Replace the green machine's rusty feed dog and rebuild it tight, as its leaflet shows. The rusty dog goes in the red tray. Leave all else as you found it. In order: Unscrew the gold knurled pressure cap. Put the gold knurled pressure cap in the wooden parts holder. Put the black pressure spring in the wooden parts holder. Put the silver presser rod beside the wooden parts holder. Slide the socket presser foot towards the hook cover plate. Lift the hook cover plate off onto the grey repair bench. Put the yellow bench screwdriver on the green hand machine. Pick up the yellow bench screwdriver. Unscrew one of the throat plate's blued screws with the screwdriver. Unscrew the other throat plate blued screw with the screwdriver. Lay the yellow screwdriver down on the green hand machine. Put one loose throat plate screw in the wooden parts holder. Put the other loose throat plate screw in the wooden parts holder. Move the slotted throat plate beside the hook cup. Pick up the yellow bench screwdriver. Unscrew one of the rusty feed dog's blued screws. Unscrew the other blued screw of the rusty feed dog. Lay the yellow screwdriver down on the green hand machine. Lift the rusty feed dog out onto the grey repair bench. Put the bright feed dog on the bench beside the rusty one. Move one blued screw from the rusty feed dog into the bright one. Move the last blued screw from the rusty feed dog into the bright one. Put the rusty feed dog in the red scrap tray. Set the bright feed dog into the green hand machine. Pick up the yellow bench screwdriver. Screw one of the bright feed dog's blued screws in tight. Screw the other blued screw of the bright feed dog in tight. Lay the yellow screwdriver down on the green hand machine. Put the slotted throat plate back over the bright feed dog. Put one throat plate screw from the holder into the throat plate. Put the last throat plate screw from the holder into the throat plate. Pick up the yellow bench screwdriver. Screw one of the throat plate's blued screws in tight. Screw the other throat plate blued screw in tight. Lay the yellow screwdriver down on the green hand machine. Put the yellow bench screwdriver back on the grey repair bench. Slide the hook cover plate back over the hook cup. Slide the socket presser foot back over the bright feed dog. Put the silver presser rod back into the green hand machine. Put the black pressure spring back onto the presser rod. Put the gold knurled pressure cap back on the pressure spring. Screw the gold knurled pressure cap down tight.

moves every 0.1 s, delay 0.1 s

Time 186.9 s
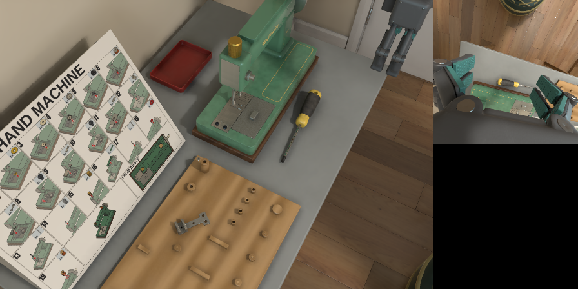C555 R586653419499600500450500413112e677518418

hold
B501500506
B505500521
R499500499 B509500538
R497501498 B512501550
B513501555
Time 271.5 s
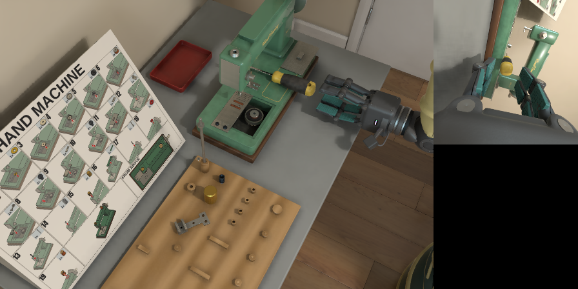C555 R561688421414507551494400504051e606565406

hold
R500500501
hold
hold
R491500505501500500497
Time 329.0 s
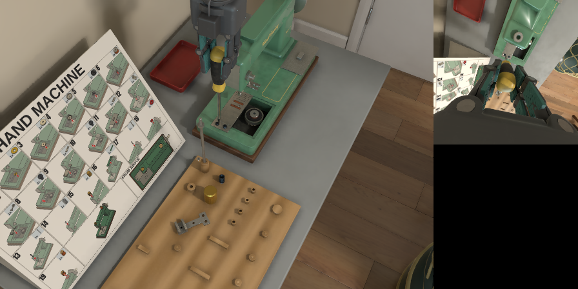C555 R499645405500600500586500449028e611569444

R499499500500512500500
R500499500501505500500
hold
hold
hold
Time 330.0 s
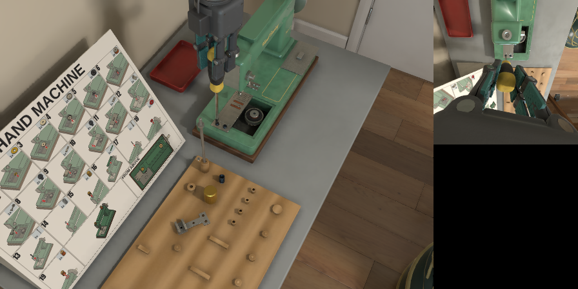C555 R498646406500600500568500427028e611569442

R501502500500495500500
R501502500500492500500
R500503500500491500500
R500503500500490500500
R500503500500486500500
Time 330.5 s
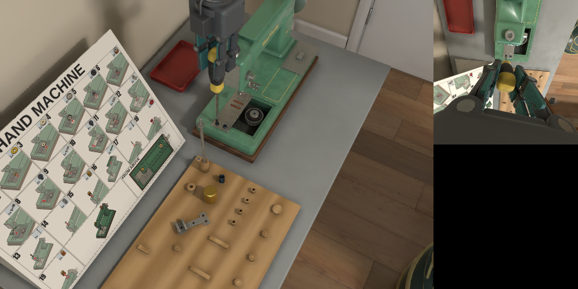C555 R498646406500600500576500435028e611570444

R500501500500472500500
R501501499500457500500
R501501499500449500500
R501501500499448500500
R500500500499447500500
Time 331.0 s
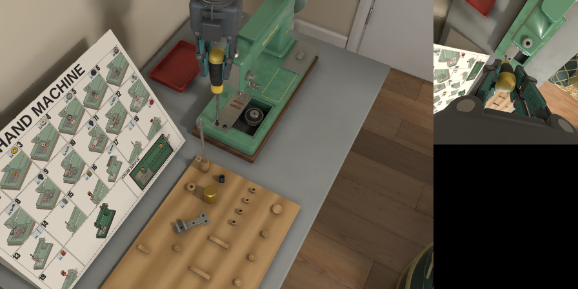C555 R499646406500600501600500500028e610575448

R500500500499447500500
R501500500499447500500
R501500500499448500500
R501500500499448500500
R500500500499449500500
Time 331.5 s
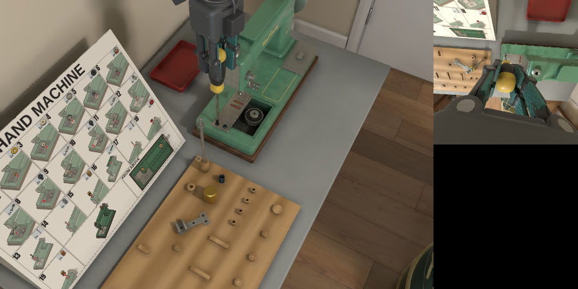C555 R499646406500600500561500579028e609581453

R500500500500449500500
R500500500500448500500
R500500501499448500500
R500500501499448500500
R500500500500448500500
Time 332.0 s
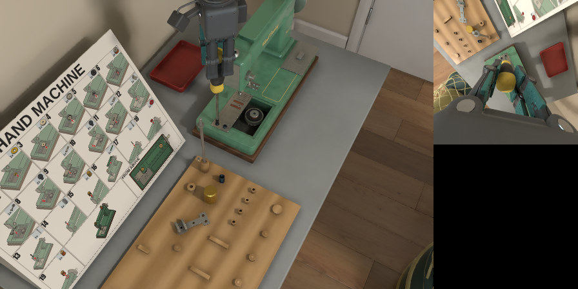C555 R499646406500600500467500594028e608587456

R500500499500449500500
R500500500500451500500
R500500500500450500500
R500500500500451500500
R500500499500451500500
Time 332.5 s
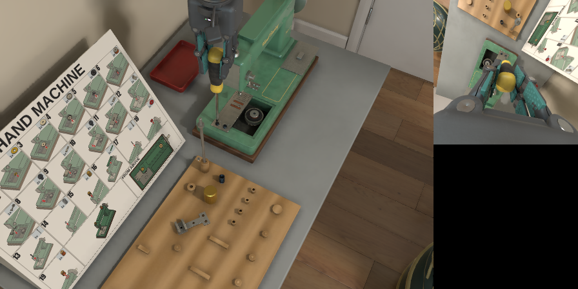C555 R498646406500600501401500515028e606593458

R500500499500452500500
R500498499500470500500
R500495500499496500500
R501494500499521500500
R501495500500540500500
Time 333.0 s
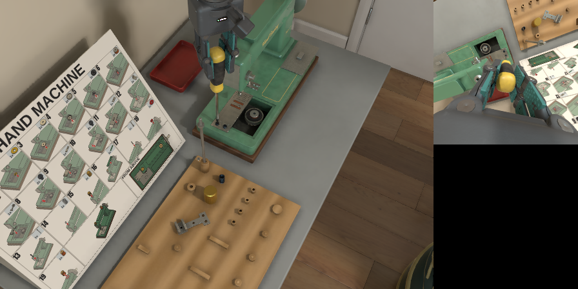C555 R498645406500600500405500469028e606594458

R501498499500548499500
R501499499500550499500
R501499499500550500500e503487497
R501499499500550500500
R501499499500551500500
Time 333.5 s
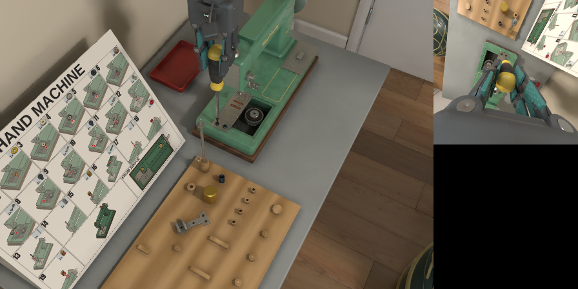C555 R499644406500600500418500558028e607588456

R500500499500550500500
R500500500500550499500
R500499500500550499500
R500498499500551500500
R501499499500550500500
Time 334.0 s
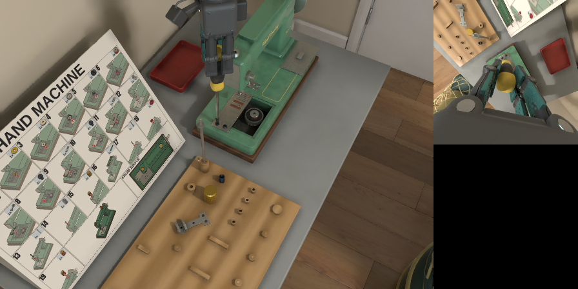C555 R499645406501600500501500600028e608583454

R501500499500550500500
R500499499500550500500
R500499499500549499500
R500499499500542499500
R500499500500532500500
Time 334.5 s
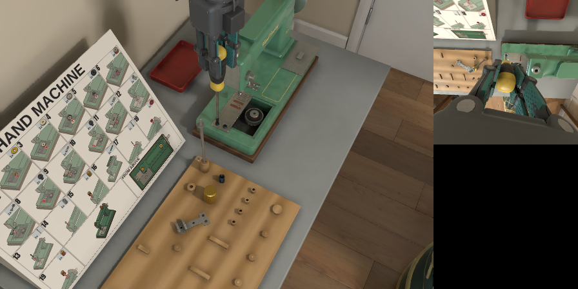C555 R499645405500600499582500557028e610577451

R500500500500521500500
R500500500500512500500
hold
R500499500500501500500
hold
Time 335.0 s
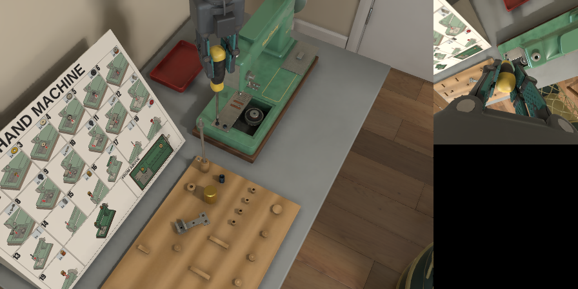C555 R499645406500600499595500531028e610576450

hold
R500501499500502500500
R500502500500503500500
R501502500
R501502500500499500500
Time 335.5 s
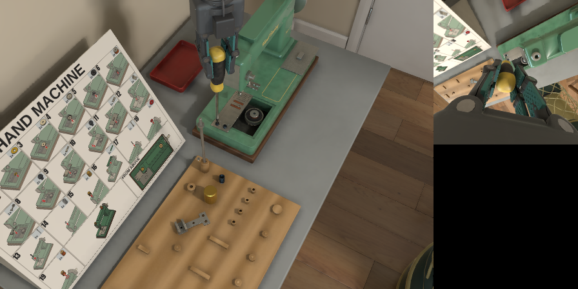C555 R499645406500600499596500529028e610576450

R500502500500491500500
R500502499500480500500
R501501500500465500500
R501501501500454501500
R501500501500449501500
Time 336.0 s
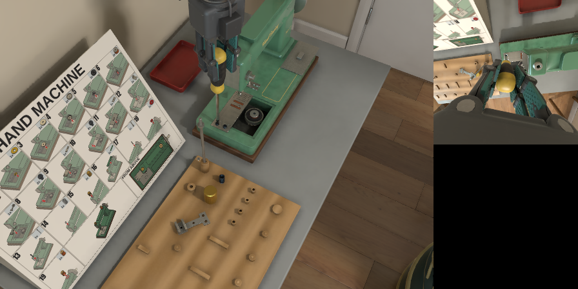C555 R499646406500600500570500572028e609580452

R500500501500448501500
R500500500500448500500
R500500500500449500500e497516508
R500500501499450500500
R500500501499450500500
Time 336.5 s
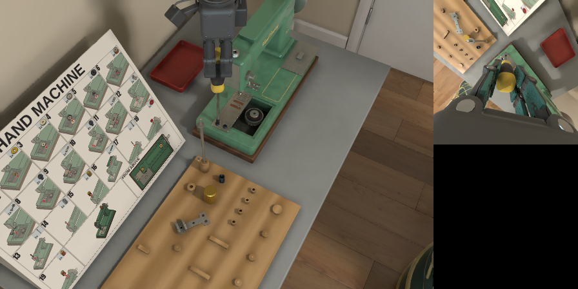C555 R499646406500600500478500598028e608587456

R500500500499451500500
R500500499500451500500
R500500500500450500500
R500500500499450500500
R500500500499450500500
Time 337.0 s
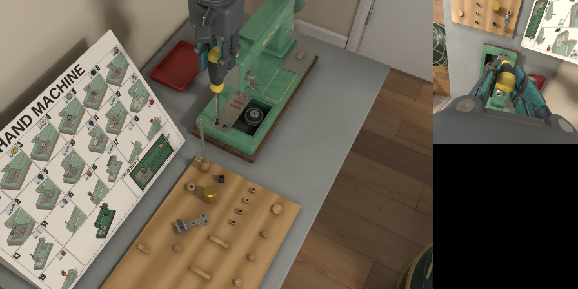C555 R499646406500600501408500538028e607592458

R500500499500450500500
R500500499500450500500
R500500499499456500500
R500497500499478499500
R500495500499503499500
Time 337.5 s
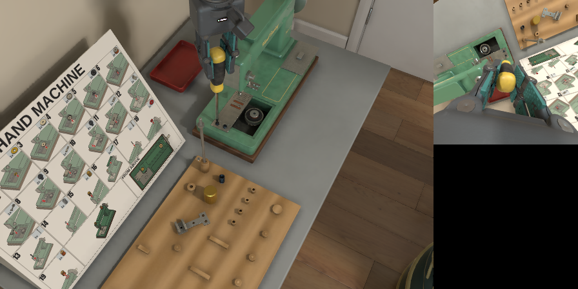C555 R498646406500600500407500463028e606595459

R501494499500527499500
R502496500501543500500
R501498500500550500500
R501499499500550500500
R500499499500550499500
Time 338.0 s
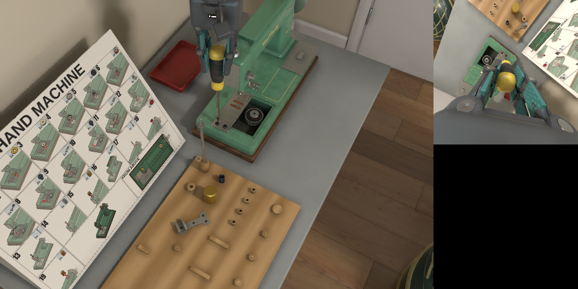C555 R499645406500600500407500537028e607591458

R500499499500550500500
R500500499500551500500
R501499499500550500500
R501499499500550500500
R501499499500550500500
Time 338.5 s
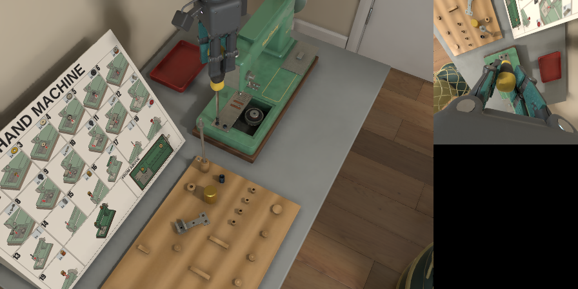C555 R499644406500600500479500598028e608586456

R500499499500550499500
R500499499500550499500
R500500499500550500500
R500500499500551500500
R500499500500547500500
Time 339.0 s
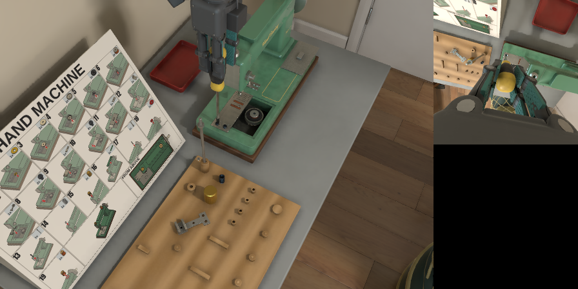C555 R499645405500600499569500572028e609581453

R500499500500539500500
R500499499500529500500
R500499499500518500500
R500499499500509500500
hold
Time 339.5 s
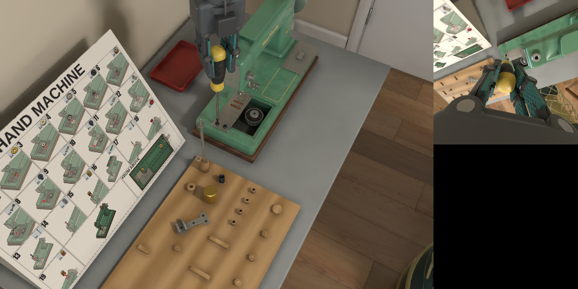C555 R499644405500600499595501532028e610577451

R500499501500501500500
hold
hold
R501501500500502500500
R501503501500504500500
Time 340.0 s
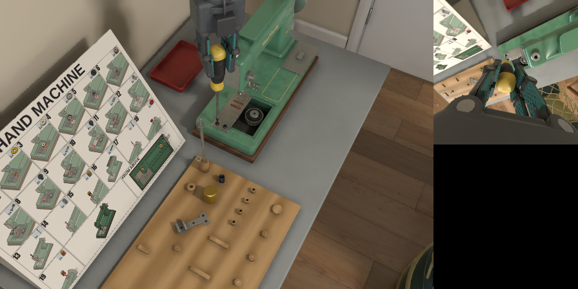C555 R499645406500600499595501530028e610577451

R500503501
R500502500500499500500
R500502499500490500500
R500501499500479500500
R500501500500465500500
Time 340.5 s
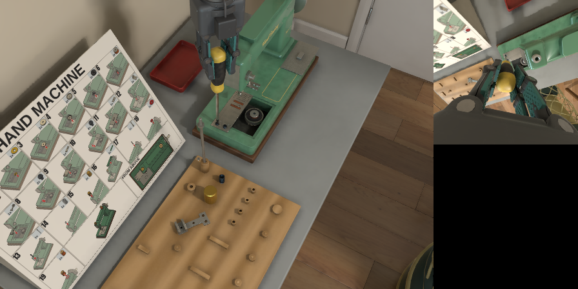C555 R499646406500600499590500543028e609579452

R501501500500454500500
R501501500500450501500
R501500501500450500500e497517509
R500500501500450500500
R500501501499450500500
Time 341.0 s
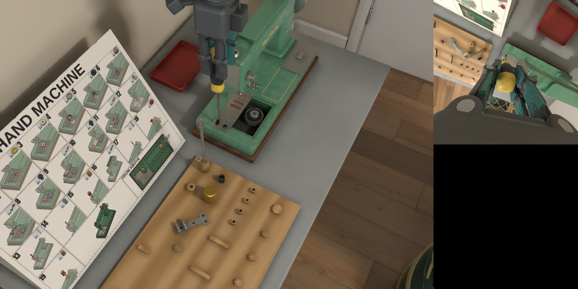C555 R499646406500600500519500598028e608586456

R500500500500450500500
R500500499500451500500
R500500500500450500500
R500500500499450500500
R500500500499450500500
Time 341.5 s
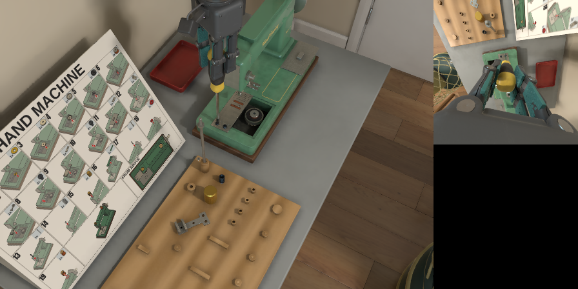C555 R499646406500600500430500572028e607591458

R500500499500450500500
R500500499500450500500
R500500500499451500500
R500500500499450500500
R500500499500454500500
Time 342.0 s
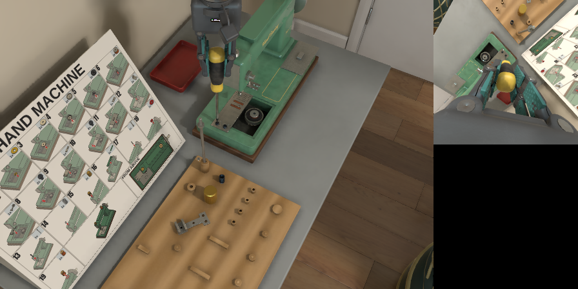C555 R498646406499600501401499484028e606595459

R500497499500475499500
R501495499500501499500
R501494500499526499500e502488496
R501495500500543499500
R501497500500549500500
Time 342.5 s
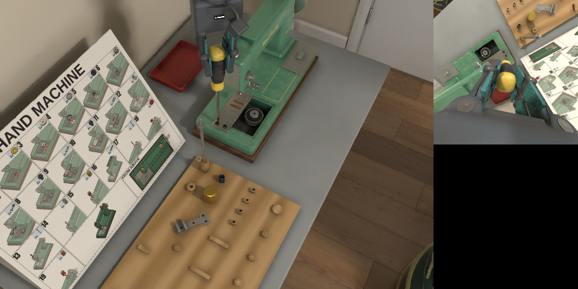C555 R499644406501600500400501498028e606592458

R501500499500550500500
R500499500500550500500
R500499499500550499500
R501500498500550499500
R501500500501550500500
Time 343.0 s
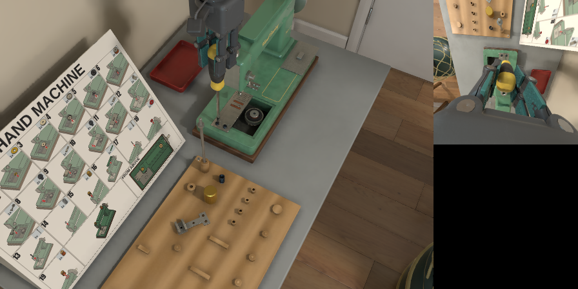C555 R499644406501600500442501581028e607588456

R500499500500550500500
R500499499500550500500
R500499499500550500500
R500499499500550500500
R501499499500550499500
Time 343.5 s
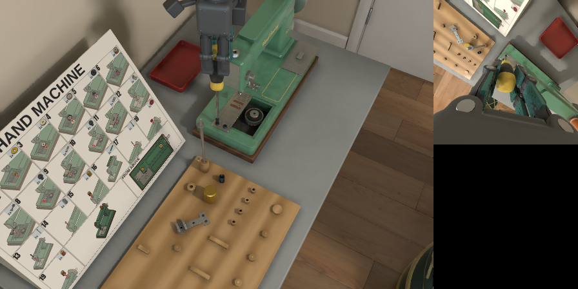C555 R499644406500600500534500594028e609582454

R501499499500550499500
R500499499500547500500
R500500499500540500500
R500499500500531500500
R500499500500519500500
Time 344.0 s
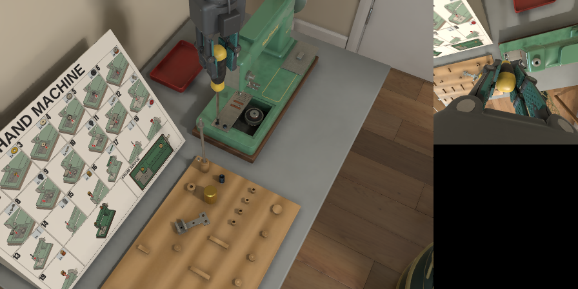C555 R499644406500600499592500540028e610577451

R500499500500510500500
hold
hold
R501500500
hold
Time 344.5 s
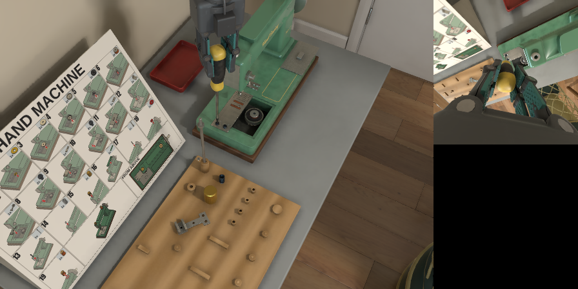C555 R499644406500600499595501532028e610577451

R500500500500501500500
R500501500500504500500
R500503501500504500500
R500502501
R500502500500497500500
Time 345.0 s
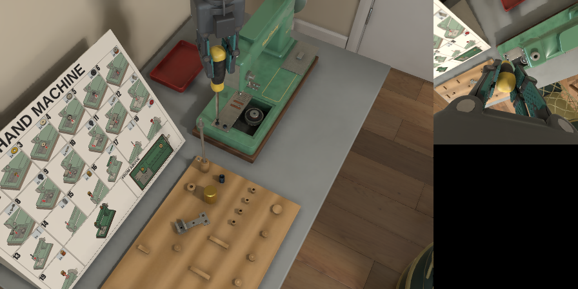C555 R499645406500600499596501527028e610577451

R501502500500488500500
R501502500500476500500
R500501500500461500500
R500501500501452500500
R500500500500449500500
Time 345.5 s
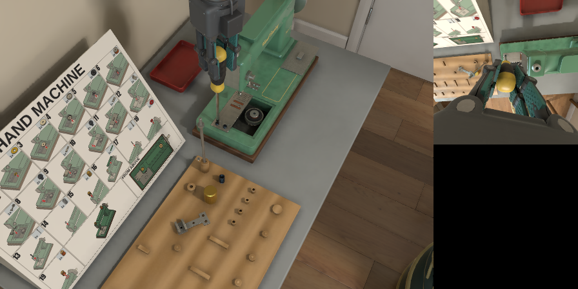C555 R499646406500600500566500575028e609581453

R500500500500450500500e498517509
R500500500500450500500
R500500500499450500500
R500500500499450500500
R501500500499450500500
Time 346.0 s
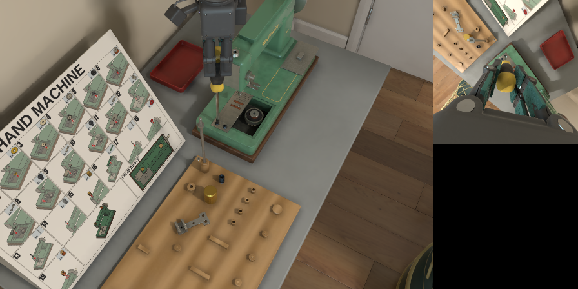C555 R499646406500600500476500597028e607588456

R500500500500450500500
R500500500500450500500
R500500500500450500500
R500500500500450500500
R500500499500450500500
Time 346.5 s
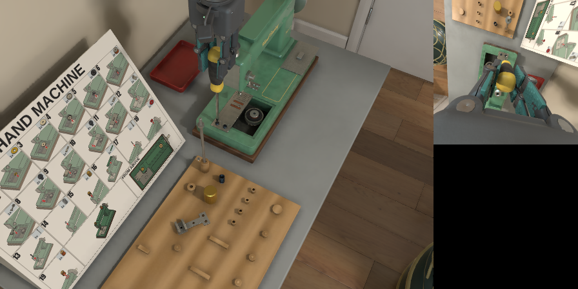C555 R499646406500600501406499535028e607593458

R500500499500450500500
R501500499500450499500
R501499500499460499500
R501496500499483499500
R501494500500508499500
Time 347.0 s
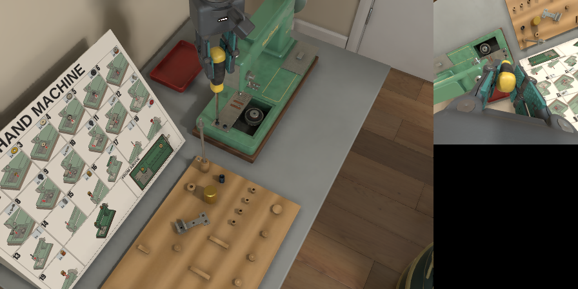C555 R498646406499600500407499463028e606596459

R501494499500532499500
R500497499500546499500
R500499500500550499500
R501499500500550500500
R501499499500550500500
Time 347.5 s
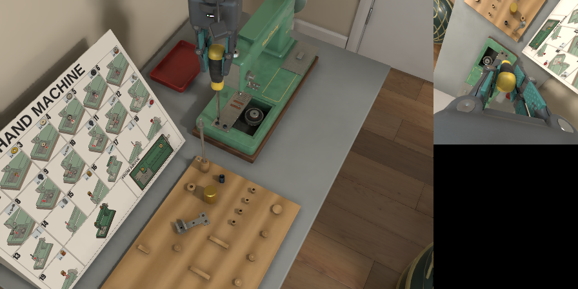C555 R499644406501600500409500541028e607591458

R501499499500550500500
R500500500500550500500
R500500499500550500500
R500499499500550499500
R501498499500550499500
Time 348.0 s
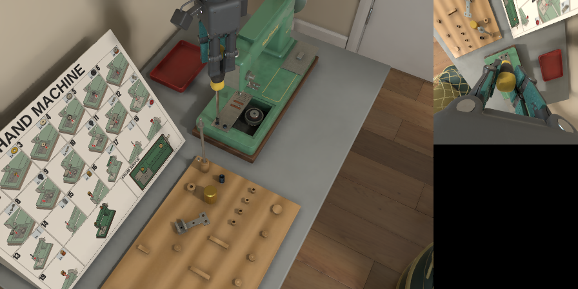C555 R499644406501600500482500598028e608587456

R501499499500550500500
R501500500500550500500
R500499500500551500500
R500499499500550499500
R500499499500545499500
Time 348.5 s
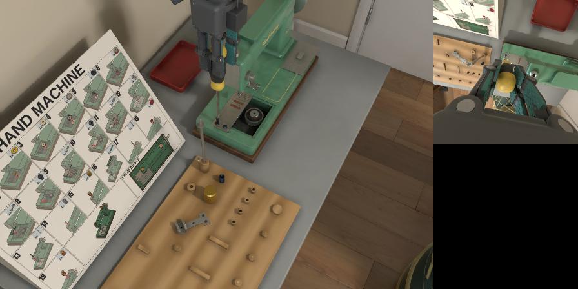C555 R499644406500600499572500570028e609581453

R500499499501537500500
R500500499501526500500
R500500500500516500500
R500499500500508500500
R500499500500503500500
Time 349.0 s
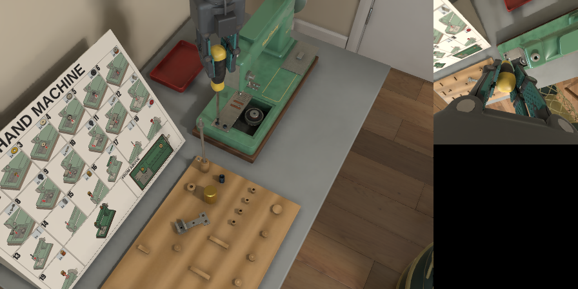C555 R499644406500600500595500532028e610578451

hold
hold
hold
R501500500500503500500
R500501500500506500500
R500502500500505500500
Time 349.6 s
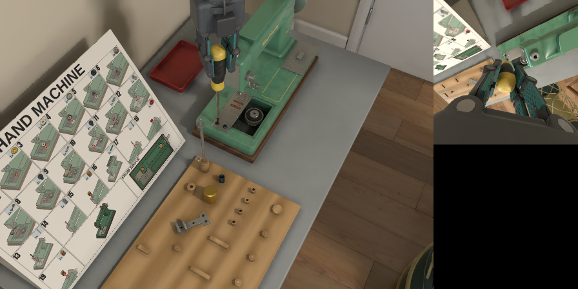C555 R499645406500600500596500528028e610578451

R500503500500500500500
R500502501500490500500
R500501501500480500500
R501501500500466500500
R501501499500455500500
